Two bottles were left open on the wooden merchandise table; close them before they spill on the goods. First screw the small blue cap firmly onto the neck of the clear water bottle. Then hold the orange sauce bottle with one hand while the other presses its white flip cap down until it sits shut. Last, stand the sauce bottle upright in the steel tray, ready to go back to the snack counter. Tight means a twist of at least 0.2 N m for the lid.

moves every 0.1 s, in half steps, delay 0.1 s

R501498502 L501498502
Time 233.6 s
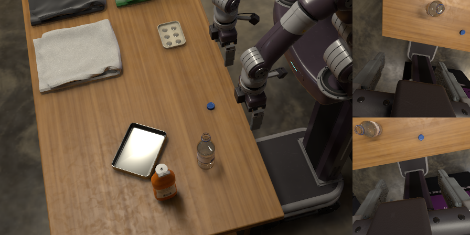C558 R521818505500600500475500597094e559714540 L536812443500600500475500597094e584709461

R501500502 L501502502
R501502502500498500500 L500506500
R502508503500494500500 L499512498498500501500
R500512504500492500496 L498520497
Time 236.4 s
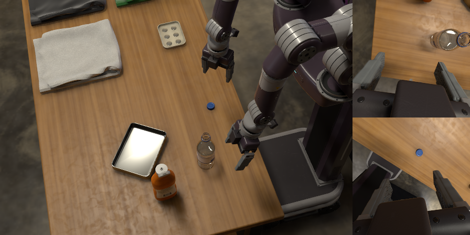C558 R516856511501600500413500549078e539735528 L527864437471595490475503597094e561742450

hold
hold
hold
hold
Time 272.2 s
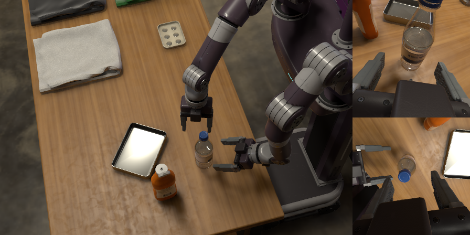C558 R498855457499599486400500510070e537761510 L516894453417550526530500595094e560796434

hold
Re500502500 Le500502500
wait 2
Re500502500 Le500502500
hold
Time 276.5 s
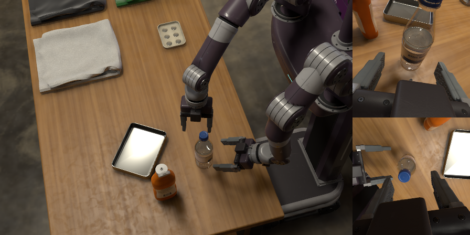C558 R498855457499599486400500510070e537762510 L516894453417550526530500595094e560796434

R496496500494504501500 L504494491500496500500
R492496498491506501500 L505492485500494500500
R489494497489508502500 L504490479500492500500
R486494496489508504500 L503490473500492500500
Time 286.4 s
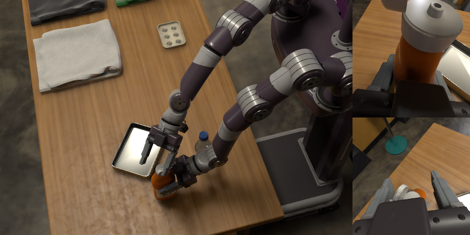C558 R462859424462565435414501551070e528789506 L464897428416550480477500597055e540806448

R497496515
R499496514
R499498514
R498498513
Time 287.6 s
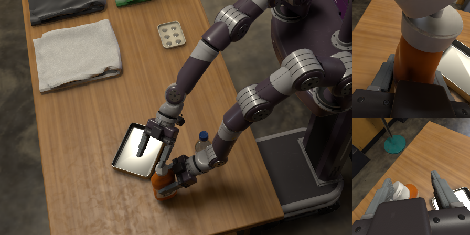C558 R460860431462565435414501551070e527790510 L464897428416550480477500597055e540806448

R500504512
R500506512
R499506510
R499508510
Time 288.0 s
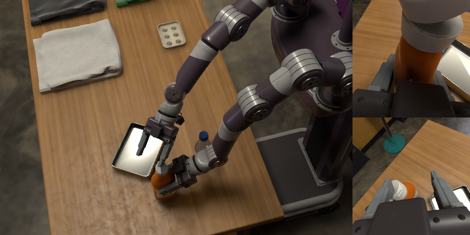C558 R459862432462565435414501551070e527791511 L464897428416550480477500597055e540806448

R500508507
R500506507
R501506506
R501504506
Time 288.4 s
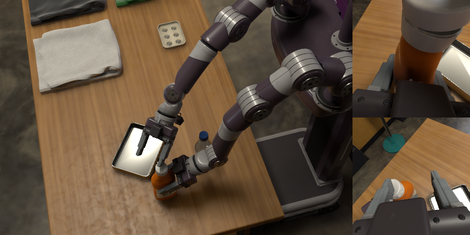C558 R458864433462565435414501551070e527792512 L464897428416550480477500597055e540806448

R503502505
R502500503
R501500502
R501502502
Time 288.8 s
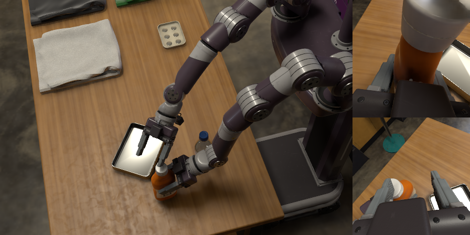C558 R458865434462565435414501551070e527793512 L464897428416550480477500597055e540806448

R502502503
hold
hold
hold
R501502502
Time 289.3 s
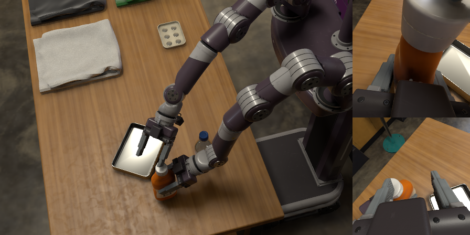C558 R458865434462565435414501551070e527794512 L464897428416550480477500597055e540806448

hold
R502504503
R502506503
hold
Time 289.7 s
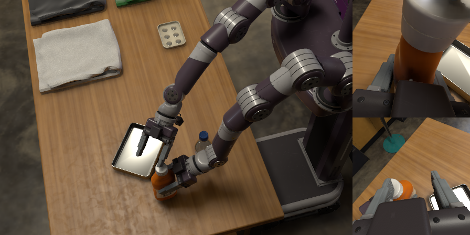C558 R458865434462565434414501552070e526794512 L464897428416550480477500597055e540806448

R504508502
R504510502
hold
hold
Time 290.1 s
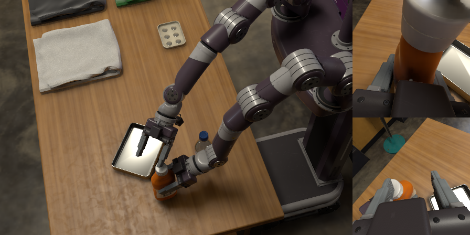C558 R458865433462565434414502552070e526795512 L464897428416550480477500597055e540806448

R503504505504500500500
R504494507
R504480507507500500500
R505464509507500500500
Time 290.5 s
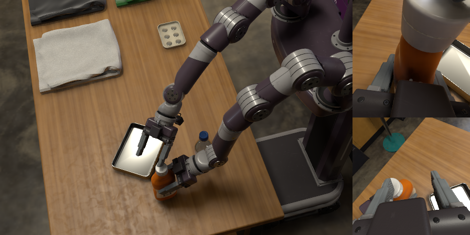C558 R458864434462567436414501552070e526791512 L464897428416550480477500597055e540806448

R505460513506502499500
R506466522508504498500
R508470534511506496500
R514474548513506495500
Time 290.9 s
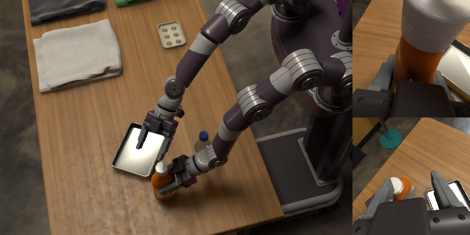C558 R459857438461571441416499554070e527780512 L464897428416550480477500597055e540806448

R518478563514510492500
R523480579513514490500
R528482595514516487500
R529488606515516486500
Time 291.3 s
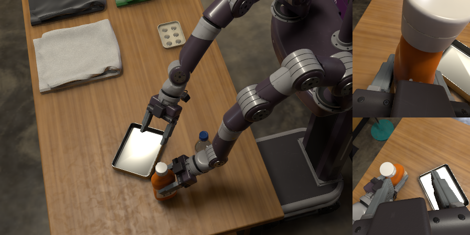C558 R464852454461578451421499561070e529765517 L464897428416550480477500597055e540806448

R528492608515516486500
R528496608514516487500
R529500606514516487500
R527502602514514487500
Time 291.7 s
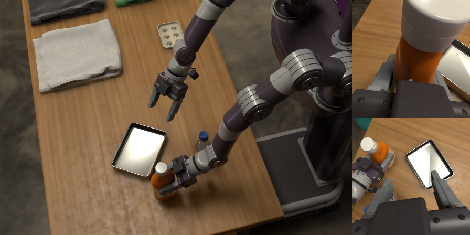C558 R469851475464586463428499570070e532753526 L464897428416550480477500597055e540806448

R523502600512514488500 L501498502500500500497
R523502595512514488500
R523502591510512490500
R522502589510510490500
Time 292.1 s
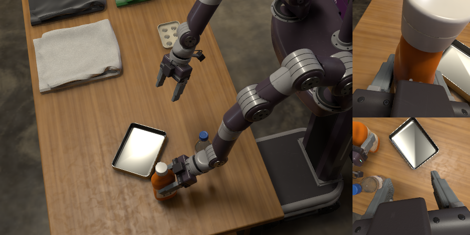C558 R474851495467591473435499576070e534747533 L464897428416550480477500597055e540806448

R521502585508510491500
R520500578508510491500
R520500570507508492500
R517500564505508493500
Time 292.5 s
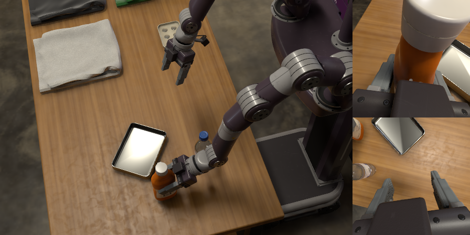C558 R478851511472594480440499580070e535743540 L463897428416550480477500597055e540806448

R513500555504506495500
R512500544504506495500
R509500532
R506500522503502498500
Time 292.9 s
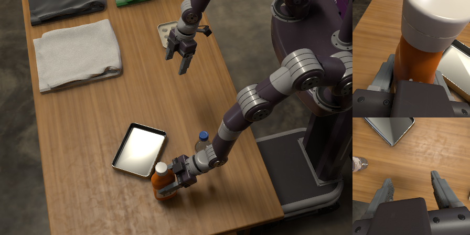C558 R480851520474595483443499582070e536741544 L463897428416550480477500597055e540806448

hold
hold
hold
hold
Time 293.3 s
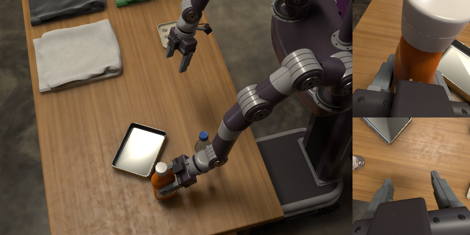C558 R480851521474595484443498582070e536741545 L464897428416550480477500597055e540806448

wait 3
L501498502500500500493
hold
L501494502
L503490501500500500504
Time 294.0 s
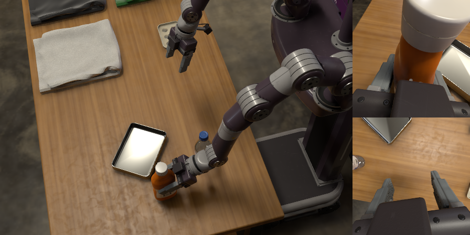C558 R480851521474595484443498582070e536741545 L464897428416550480477500597055e540806448

L503480501500502500500
R503498501 L500470500
L499464498498502501500
L499458498499504503500
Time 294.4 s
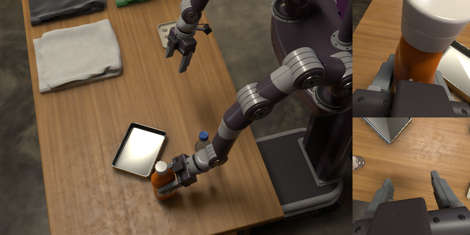C558 R480851521474595484443498582070e536741545 L464894428416551481478500597055e541801448

L497456499501506502500
L498460501500508500500
L495464503498510501500
L493468508498512501500
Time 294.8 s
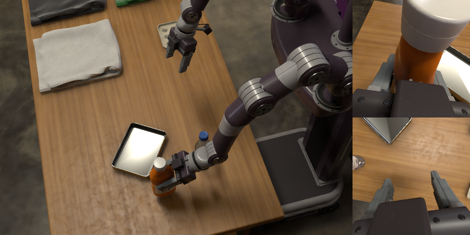C558 R480851521474595484443498582070e536741545 L463886428415551485483500598055e542795447

L488472516501518502500
L483474526501522502500
L475474537500526500500
L473476546500530500500
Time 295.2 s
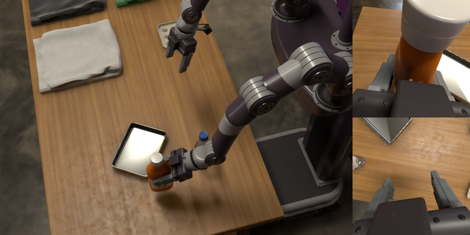C558 R480851521474595484443498582070e536741545 L460882432414550497496500600055e541792445

L475482549498530501500
L475486549499528503500
L474490550501526502500
L474494550500526500500
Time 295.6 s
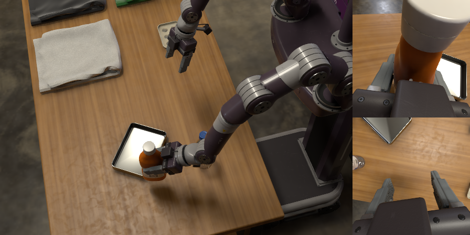C558 R480851521474595484443498582070e536741545 L453879442415550515517500598055e539792446

L475496552500524500500
L475498552501524502500
L475500552501522502500
L477498548501520502500
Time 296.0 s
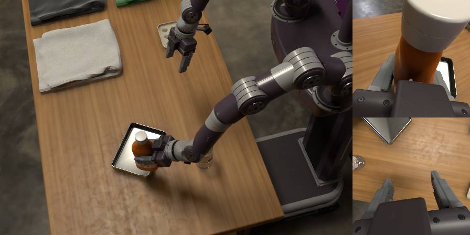C558 R480851521474595484443498582070e536741545 L447880453419551530535500594055e535796448

L479498544499518503500
L484500540498516501500
L490506534500512500500
L493514527501510502500
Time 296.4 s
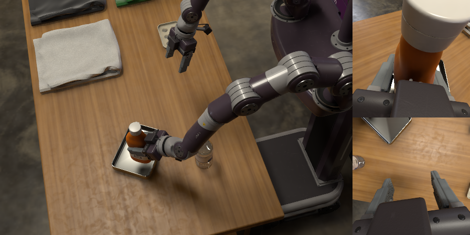C558 R480851521474595484443498582070e536741545 L442881461424551540546500589055e532800450

L495522524501508502500
L497528518500508500500
L497530515500506500500
L498530513501504502500
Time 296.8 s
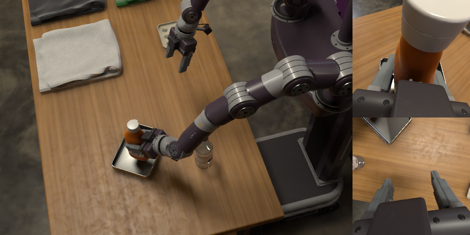C558 R480851521474595484443498582070e536741545 L441887466426551545552500585055e530809451

L499526510
L501520506500502500500
L503510505
L504506502
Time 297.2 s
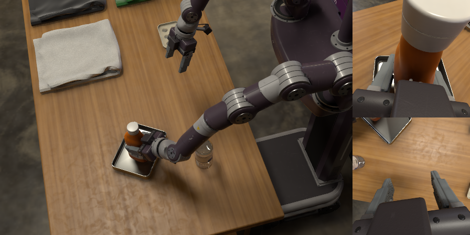C558 R480851521474595484443498582070e536741545 L440893468428551547554499584055e530815452

hold
L503496501
hold
hold
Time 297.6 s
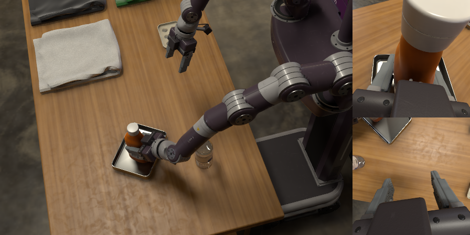C558 R480851521474595484443498582070e536741545 L440894468427551546554500584055e530816452

hold
hold
hold
L504494500
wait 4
L504498502
L505502501
L504502500
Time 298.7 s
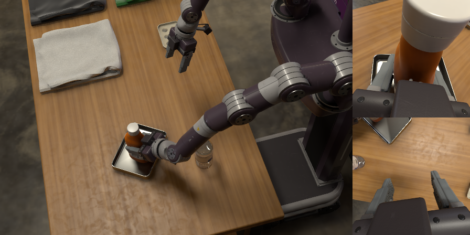C558 R480851521474595484443498582070e536741545 L440895468427551546554500584055e531817452

L502500499
L503500501
L505502501
hold
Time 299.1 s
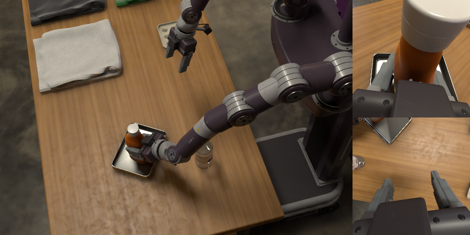C558 R480851521474595484443498582070e536741545 L440896468427551546554500584055e531818452

L503498501
L503498501
L503500501
hold
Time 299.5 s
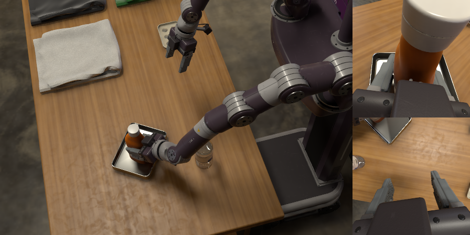C558 R480851521474595484443498582070e536741545 L440896468427550547554500584055e531819452

L503502501
L503504501500500500500
L503496501
hold
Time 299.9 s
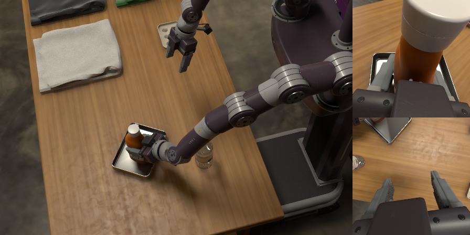C558 R480851521474595484443498582070e536741545 L440896468427550547554500584055e531819452

hold
hold
hold
hold
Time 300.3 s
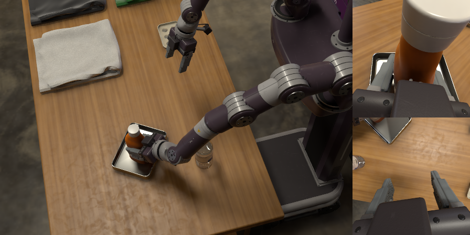C558 R480851521474595484443498582070e536741545 L440896468427550547554500584055e531819452

L503498501500500500514
L503498501500500500509
hold
hold
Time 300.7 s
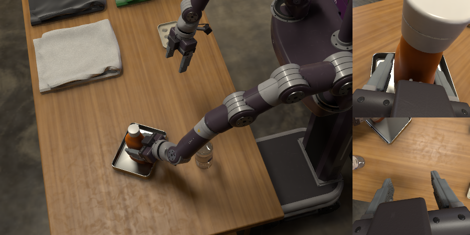C558 R480851521474595484443498582070e536741545 L440896468427550547554500584064e531819452

L503498501500500500516
hold
hold
hold
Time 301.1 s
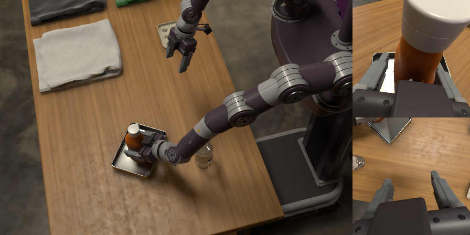C558 R480851521474595484443498582070e536741545 L440897468427550547554500584080e531819452

L503498501500500500514
hold
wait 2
L503496501
L506494499
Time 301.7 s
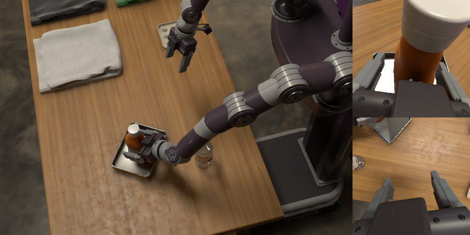C558 R480851521474595484443498582070e536741545 L440897468427550547554500584094e531819452

L513490495
L520484491
L525478488
L532474484
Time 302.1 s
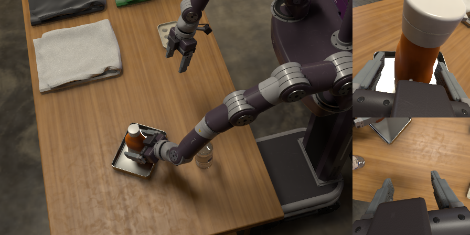C558 R480851521474595484443498582070e536741545 L443894467427550546554500584094e531814450

L535470480
L538466478
L541462476
L542458473
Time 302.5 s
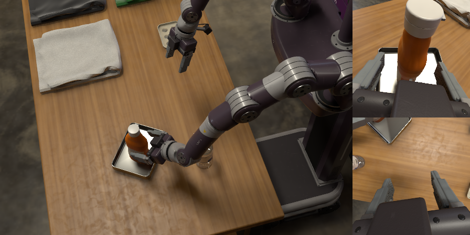C558 R480851521474595484443498582070e536741545 L450888462427550546553500585094e534803446

L541456471
L541456471
L540456470500500500500
L539454468499498498500
